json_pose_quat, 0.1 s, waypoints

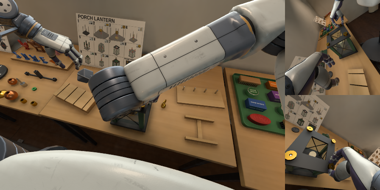R 330 75 985, 0 0 -100, 96 -27 0, 16, tips 12 31 124, 24 60 124, 5 63 124, -10 43 56, -22 42 51. L 425 394 1003, 0 0 -100, -25 97 0, 44, tips 15 -17 124, 24 -77 125, 6 -76 125, -10 -40 66, -21 -39 59. Base. Head 14 55. Camera 119 17 1348, 56 14 -82, 24 -97 0
{"right": {"position": [0.330, 0.075, 0.985], "rotation": [0.001, -0.797, -0.604, -0.003], "gripper": 0.016, "thumb": [0.012, 0.031, 0.124], "index": [0.024, 0.060, 0.124], "middle": [0.005, 0.063, 0.124], "ring": [-0.010, 0.043, 0.056], "little": [-0.022, 0.042, 0.051]}, "left": {"position": [0.425, 0.394, 1.003], "rotation": [0.000, -0.125, 0.992, 0.001], "gripper": 0.044, "thumb": [0.015, -0.017, 0.124], "index": [0.024, -0.077, 0.125], "middle": [0.006, -0.076, 0.125], "ring": [-0.010, -0.040, 0.066], "little": [-0.021, -0.039, 0.059]}, "base": [0.000, 0.000, 0.000], "head": [0.240, 0.961]}

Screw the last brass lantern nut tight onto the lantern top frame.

{"right": {"position": [0.332, 0.075, 0.987], "rotation": [0.000, -0.803, -0.595, -0.003], "gripper": 0.001, "thumb": [0.015, 0.036, 0.122], "index": [0.023, 0.058, 0.123], "middle": [0.005, 0.061, 0.123], "ring": [-0.011, 0.042, 0.056], "little": [-0.021, 0.041, 0.051]}, "left": {"position": [0.425, 0.394, 1.002], "rotation": [-0.001, -0.120, 0.993, 0.001], "thumb": [0.015, -0.018, 0.124], "ring": [-0.010, -0.040, 0.065], "little": [-0.021, -0.040, 0.059]}, "base": [0.000, 0.000, 0.001], "head": [0.251, 0.958]}
